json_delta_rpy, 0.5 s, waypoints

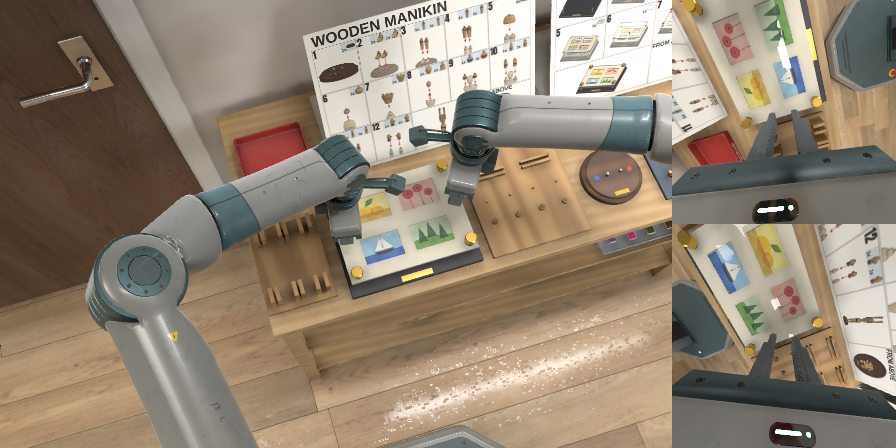R 640 -155 96, 0 0 -100, 85 -52 0, 29. L 628 60 96, -1 0 -100, -99 16 1, 29. Base. Camera 218 136 1233, 35 -5 -94, -28 -96 -5

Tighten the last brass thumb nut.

{"right": {"position": {"x": -31.3, "y": 0.0, "z": 2.3}, "rotation": {"roll": 0.0, "pitch": 0.4, "yaw": 66.4}}, "left": {"position": {"x": 30.7, "y": 0.4, "z": 1.4}, "rotation": {"roll": 0.3, "pitch": -0.3, "yaw": 65.8}}, "base": {"forward": -0.1, "left": 0.1, "turn_left": 0.0}}
